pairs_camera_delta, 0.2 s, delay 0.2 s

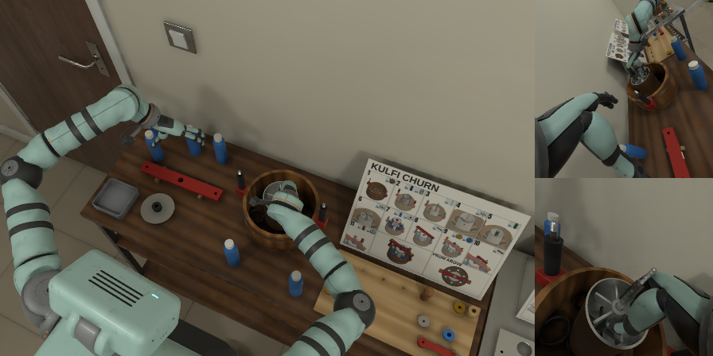R 39 57 1364, -20 37 91, 42 -80 42, 20, tips 13 16 105, 13 62 105, 5 36 62. L -240 -88 1287, 3 50 86, -100 6 0, 81, tips 13 26 94, 18 -105 94, 4 -105 95. Base. Camera 1352, -4 -50 -86

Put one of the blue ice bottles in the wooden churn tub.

R: position x=+2 y=-11 z=-25 rotation rx=+0.1 ry=-0.1 rz=-0.8 grip=+1 thumb thumb_x=+0 thumb_y=+0 thumb_z=+0 index index_x=+0 index_y=+0 index_z=+0 middle middle_x=-1 middle_y=+0 middle_z=+1 | L: position x=+0 y=+0 z=+0 thumb thumb_x=+0 thumb_y=+0 thumb_z=+0 index index_x=+0 index_y=+0 index_z=+0 middle middle_x=+0 middle_y=+0 middle_z=+0
